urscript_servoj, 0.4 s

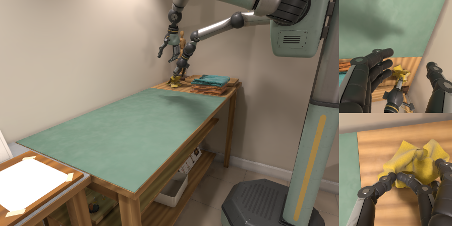R joints 90 17 -117 54 -43 -3 -141, 805 -172 906, 50 4 -87, 7 -100 0, 0, tips 0 -7 146, 23 78 145, 0 9 148, -23 78 145. L joints 109 17 -110 76 -69 12 -22, 677 83 1062, 23 -9 -97, 97 15 22, 65, tips 0 70 145, 23 -13 146, 0 -13 147, -23 -13 146. Torso joints 775. Base. Camera -54 1116 1207, 54 -76 -36, -82 -58 -1
servoj([1.5701, 0.2912, -2.0490, 0.9411, -0.7536, -0.0556, -2.4634]) # right
rq_move(255) # right
set_thumb([0.000, -0.007, 0.146]) # right
set_index([0.023, 0.078, 0.145]) # right
set_middle([0.000, 0.009, 0.148]) # right
set_ring([-0.023, 0.078, 0.145]) # right
servoj([1.9023, 0.3023, -1.9141, 1.3179, -1.2028, 0.2113, -0.3830]) # left
rq_move(123) # left
set_thumb([0.000, 0.070, 0.145]) # left
set_index([0.023, -0.013, 0.146]) # left
set_middle([0.000, -0.013, 0.147]) # left
set_ring([-0.023, -0.013, 0.146]) # left
set_torso([0.775])
set_base([0.000, 0.000, 0.0000])

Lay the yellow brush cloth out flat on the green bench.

servoj([1.6100, 0.2996, -2.0374, 0.9747, -0.7915, -0.0532, -2.4483]) # right
rq_move(254) # right
set_thumb([0.000, 0.026, 0.125]) # right
set_middle([0.000, -0.035, 0.114]) # right
servoj([1.9021, 0.3018, -1.9144, 1.3170, -1.2026, 0.2114, -0.3834]) # left
set_index([0.023, -0.012, 0.146]) # left
set_base([0.000, 0.000, 0.0001])
